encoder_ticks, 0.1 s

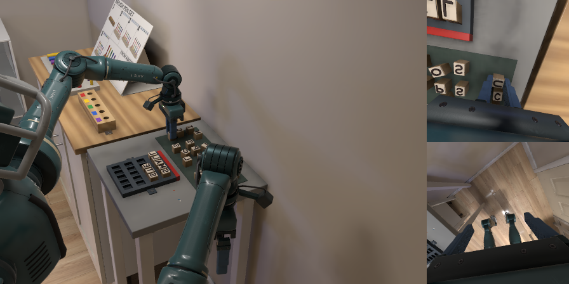R joints 101 18 -72 80 -83 113 -115, 478 -65 169, 0 0 -100, 0 -100 0, 110. L joints -33 115 12 73 -62 76 7, 425 576 27, 0 0 -100, -30 95 0, 23. Torso joints 300. Base. Camera 359 -667 837, 14 82 -56, 99 -14 3
3192,2252,1234,2960,1101,3332,742,110,1674,3360,2189,2884,1338,2908,2131,23,300,0,0,2048

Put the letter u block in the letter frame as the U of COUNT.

3192,2253,1234,2961,1101,3332,743,110,1690,3364,2187,2881,1340,2925,2129,14,300,0,0,2048
